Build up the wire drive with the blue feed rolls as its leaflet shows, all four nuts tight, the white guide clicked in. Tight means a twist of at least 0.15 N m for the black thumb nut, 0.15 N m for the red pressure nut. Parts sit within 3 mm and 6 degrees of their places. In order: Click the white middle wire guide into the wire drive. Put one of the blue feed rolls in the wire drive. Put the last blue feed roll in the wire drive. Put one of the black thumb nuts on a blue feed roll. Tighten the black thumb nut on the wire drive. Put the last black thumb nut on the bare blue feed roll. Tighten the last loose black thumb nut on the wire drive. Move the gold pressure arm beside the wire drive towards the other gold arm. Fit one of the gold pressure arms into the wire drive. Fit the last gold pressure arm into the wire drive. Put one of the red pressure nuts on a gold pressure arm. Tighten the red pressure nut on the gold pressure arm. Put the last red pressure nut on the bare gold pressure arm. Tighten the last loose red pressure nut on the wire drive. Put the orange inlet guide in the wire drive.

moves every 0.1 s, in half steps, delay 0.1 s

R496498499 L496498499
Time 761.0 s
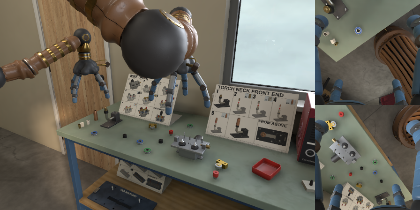C520 R516566446500600500407500536195t500390679i609500679m500609679r391500679e496507344 L407583522500600500593500464195t500610679i610500679m500390679r390500679e334545455

Li503500499r497500499
Li513500495r487500495
Li523500489r477500489
Li529500483r471500483
Li523500484r477500484
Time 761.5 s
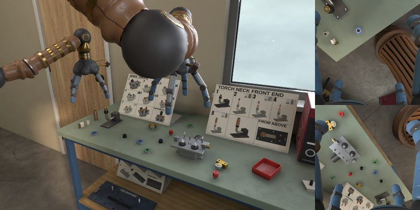C520 R516566446500600500407500536195t500390679i609500679m500609679r391500679e496507344 L407583523500600500593500464195t500610679i622500674m500390679r378500674e334545455

Li513500490r487500490
Li506500495r494500495
Lr496500496
Lm500501500r498500498
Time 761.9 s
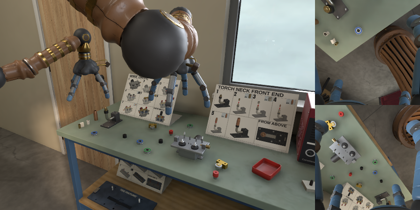C520 R516566446500600500407500536195t500390679i609500679m500609679r391500679e496507344 L407583523500600500593500464195t500610679i644500659m500390679r356500659e334545455

R498498498500506500500 L491506504500502500500t500494500m500506500
R500498498500514500500 L482518517500508500500t500488500m500512500
R501498496500528500500 L468538534500514500500t500488500m500512500
R501498496500542498500 L456558552500520498500t500491500m500511500
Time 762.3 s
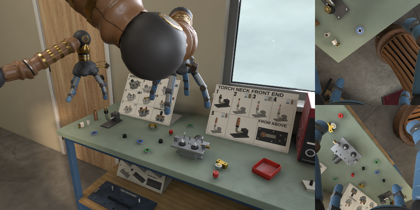C520 R516566446500600500409500541195t500390679i609500679m500609679r391500679e495507344 L405585524499600500592500461187t500603679i644500659m500397679r357500660e333545455

R502498498500552498500 L446572562500526498500t500494500m500511500
R503496496500558500500 L437578567500530498500t500495500m500511500
R503498495500560500500 L433580568502530498500t500495500m500511500
R505498495500560500500e499506506 L435578568502528498500t500493500m500511500
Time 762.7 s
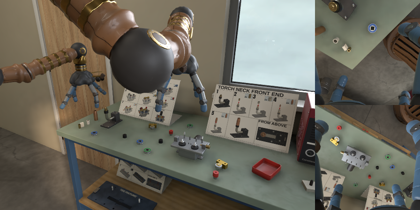C520 R518566445500600500436500576195t500390679i609500679m500609679r391500679e491513345 L393603539500600499581499442159t500592679i644500659m500413679r357500660e329545458

R505498495500558500500e507494504 L439580569502530498500t500492500m500511500
R507498495498558500500e512488502 L441582569502530498500t500492500m500512500
R505498497500560500500e503500507 L450584561504524499500t500492500m500512500
R505498497500560500500e504498503 L462584545504518501500t500492500m500512500
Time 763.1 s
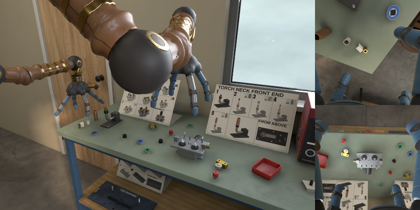C520 R520566444500600500471500596195t500390679i609500679m500609679r391500679e490514346 L381619553500600499568499427139t500583679i644500659m500425679r357500660e327543464

R503498495500560500500e504498503 L477572524502512500500t500492500m500512500
R504496493500560500500e499504504 L490552508t500492500m500512500
R503498495500560500500e504498503 L498528500t500492500m500512500
R503498495500558500500e501502506 Lt500489500m500512500
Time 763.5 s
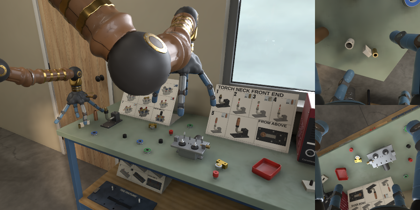C520 R521566444500600500524500597195t500390679i609500679m500609679r391500679e490515346 L376636559500600499561499421111t500572679i644500659m500441679r357500660e328541471

R503496495500556500500e501502506 L499500496502500498500t500488500m500513500
R503498496500552500500e506494501 L498500498t500488500m500513500
R502498498500540498500e505498505 Lt500487500m500513500
R500498498500526498500 Lt500487500m500513500
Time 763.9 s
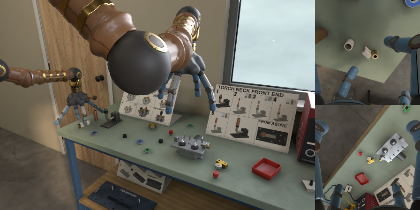C520 R523566443500600500561500579195t500390679i609500679m500609679r391500679e490515345 L376636559500600500561500421081t500557679i645500659m500456679r357500660e327541470

R498498498500514500500 Lt500487500m500513500
R498498498500506500500 Lt500487499m500512499
R496498499 Lt500487499m500507499
Lt500487500m500505500
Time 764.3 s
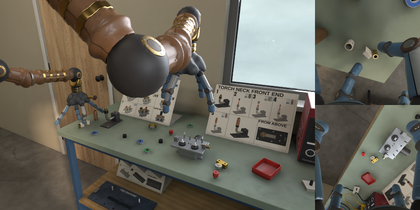C520 R524566443500600500569500572195t500390679i609500679m500609679r391500679e489516346 L376636559500600500561500421049t500540679i645500659m500471679r357500660e327541470

Lt500489500m500502500
Lt500498499i501500499m500506498
Lt500491495i498500501m500517492r501500500
R495496497 L496496499t500499500i501500498m500502500r497500497
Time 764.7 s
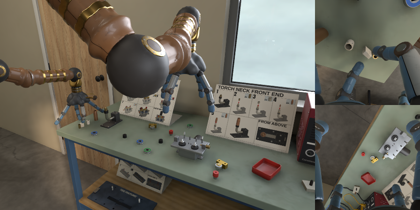C520 R523566443500600500569500572195t500390679i609500679m500609679r391500679e489516346 L376636559500600500561500421035t500529679i644500659m500475679r357500660e327541470

Lt500493498i501500499m500507497r499500499
L496498497t500490496i499500500m500511493r501500500
Lt500500502i503500497m500492503r497500497
Li507500494r492500493
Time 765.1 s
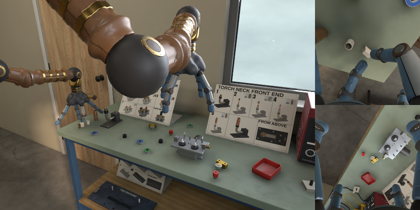C520 R523566443500600500569500572195t500390679i609500679m500609679r391500679e489516346 L376636559500600500561500421011t500519674i638500664m500489672r362500665e327541470

L498500500i511500490r489500490
L497510504i509500492r492500493
L497520504t500501500i504500496
L498526502
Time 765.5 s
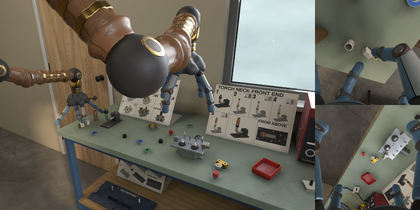C520 R523566443500600500569500572195t500390679i609500679m500609679r391500679e489516346 L376638560500600500561500421031t500525679i644500659m500474679r355500659e327541471

L496528499r499500499
L496524499i504500496
L496518497
L498508498
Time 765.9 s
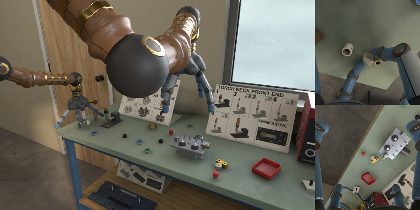C520 R523566443500600500569500572195t500390679i609500679m500609679r391500679e489516346 L376644560500600500561500421032t500526679i643500660m500474679r354500657e329540473

L498502498
hold
Lt500497500i503500497m500504500
L496498499t500495500m500505500
Lm500506500
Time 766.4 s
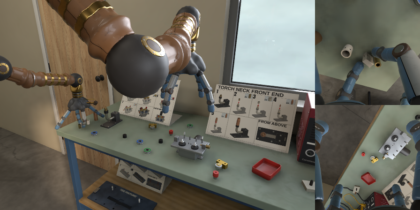C520 R523566443500600500569500572195t500390679i609500679m500609679r391500679e489516346 L376645560500600500561500421031t500525679i643500660m500475679r354500657e329539473

Lt500495500i503500497m500506500
Lt500495500m500506500
Lt500495500m500506499
Lt500495500m500506499
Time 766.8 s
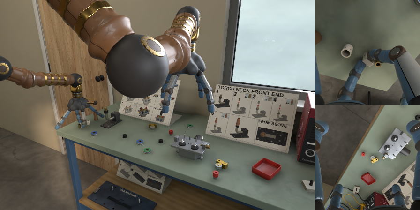C520 R523566443500600500569500572195t500390679i609500679m500609679r391500679e489516346 L376645560500600500561500421017t500519679i642500661m500482679r354500657e329539473

Lt500495500m500506500
Lt500495500m500505500
Lt500495497i503500497m500508495r501500501
Lt500486490i500500499m500521485r505500504
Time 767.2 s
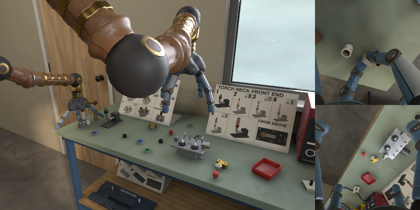C520 R523566443500600500569500572195t500390679i609500679m500609679r391500679e489516346 L376645560500600500561500421009t500514680i642500661m500486680r354500657e329539473

Lt500477483i496500503m500533474r508500506
Lt500477483i494500505m500533474r508500506
Lt500477484i495500504m500533475r508500506
Lt500477485i496500502r508500506
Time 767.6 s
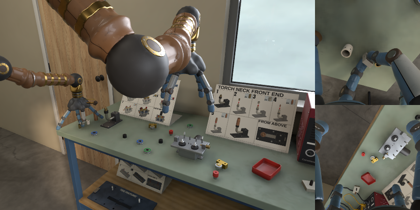C520 R523566443500600500569500572195t500390679i609500679m500609679r391500679e489516346 L376645560500600500561500421005t500513678i635500667m500488678r361500663e329539473

Li497500502r508500505
Li497500502r508500505
L498494500i494500504r508500505
L500474500i496500503r508500505
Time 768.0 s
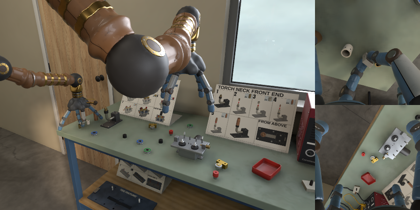C520 R523566443500600500569500572195t500390679i609500679m500609679r391500679e489516346 L376645560500600500561500421005t500513678i631500670m500488678r371500670e329540473

L504450499i498500501r509500505
L518424492502496500500r508500504
L535404479502492498500
L553394472500488498500i498500501r504500502
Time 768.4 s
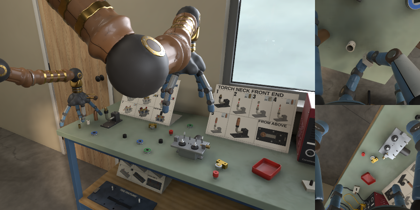C520 R523566443500600500569500572195t500390679i609500679m500609679r391500679e489516346 L378635560500600501562500422005t500513678i626500673m500488678r381500675e328541470

L564392468500486498500
L574402458500496498500i497500502
L579416443500508500500
L580426431498522502500
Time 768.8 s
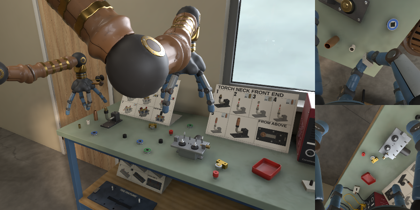C520 R523566443500600500569500572195t500390679i609500679m500609679r391500679e489516346 L392612552502600503567501426005t500513678i624500674m500488678r384500677e330543465

L579434423498534502500
L583442417498542502500i501500499
L585448414498544502500
L586450412498544502500
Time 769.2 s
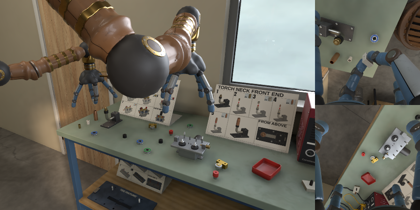C520 R523566443500600500569500572195t500390679i609500679m500609679r391500679e489516346 L408599539502600503552501415005t500513678i623500674m500488678r385500677e335542462

L585450414498544502500i498500501m500532476
L580452421498542502500
L570456431498538502500
L551464449498528502500i498500501
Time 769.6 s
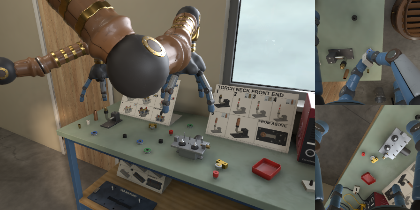C520 R523566443500600500569500572195t500390679i609500679m500609679r391500679e489516346 L429587518501600501517501401005t500513678i623500674m500488678r385500677e343540461

L529478467498516500500
L511488484498508500500
L501496494i498500501
hold
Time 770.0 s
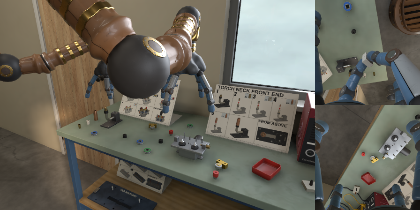C520 R523566443500600500569500572195t500390679i609500679m500609679r391500679e489516346 L437581510500600501502501400005t500513678i621500675m500488678r385500677e348537461

hold
B501500499
B505499493
B512497483
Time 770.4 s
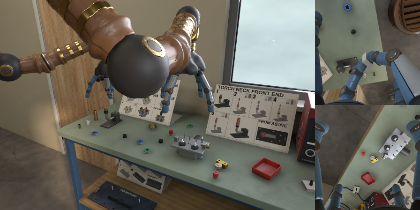C520 R523566443500600500569500572195t500390679i609500679m500609679r391500679e489516346 L438581510500600500502500400005t500513678i620500676m500488678r385500677e349537462

B521494471
B529491460
B535489451
B540488445
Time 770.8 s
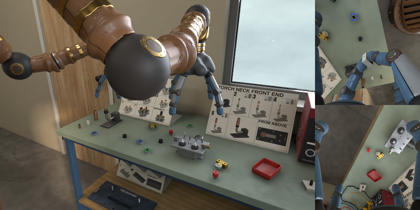C520 R532566435500600500575500566195t500390679i609500679m500609679r391500679e491516342 L453581509500600500494500400005t500513678i620500676m500488678r385500677e361537469

B544487440
B545486436
B545486435
B544486437
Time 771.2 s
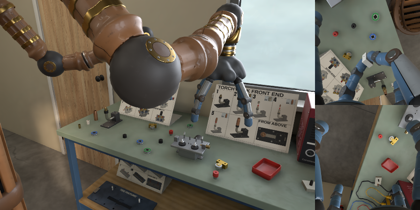C520 R552566417500600500586500552195t500390679i609500679m500609679r391500679e492516332 L487582504500600500476500403005t500513678i620500676m500488678r385500677e388537480

B542487440
B538488446
B533490454
B526492463
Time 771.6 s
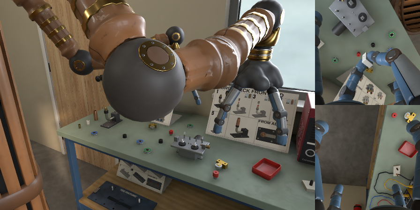C520 R565566396500600500593500537195t500390679i609500679m500609679r391500679e492516322 L515582493500600500460500408005t500513678i620500676m500488678r385500677e417537487

B519495474
B510498486
L492496500498500498500
hold
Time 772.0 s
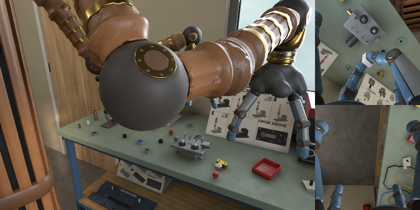C520 R572566383500600500596500527195t500390679i609500679m500609679r391500679e492516317 L533582484500600500451500413005t500513678i620500676m500488678r385500677e430537488

R494496501
hold
hold
hold
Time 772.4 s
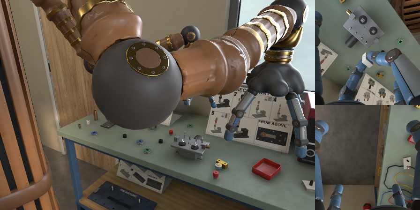C520 R570566383500600500596500527195t500390679i609500679m500609679r391500679e492516317 L531581484501600500451500413005t500513678i620500676m500488678r385500677e430537488

hold
hold
hold
R494500501 L496500501
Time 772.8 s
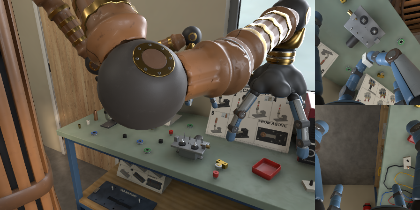C520 R571566383500600500596500527195t500390679i609500679m500609679r391500679e492516317 L532581484500600500451500413005t500513678i620500676m500488678r385500677e430537488

R498510502e505510503 L498510500e508508500
R500524500e506526501 L498524500e506524499
R498536500e504538501 L498538500e506536499
R498546500e502542502 L498546502e504540501
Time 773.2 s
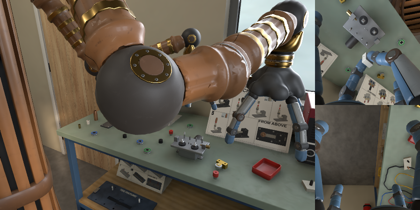C520 R571569383500600500596500527195t500390679i609500679m500609679r391500679e492519317 L532584484500600500451500413005t500513678i620500676m500488678r385500677e430540488

R496548501e502544502 L496548501e502540500
R496544501e502542502 L496546501e504540501
R496540501e504540501 L496540499e504538499
R496538499e504540501 L496538499e506538499
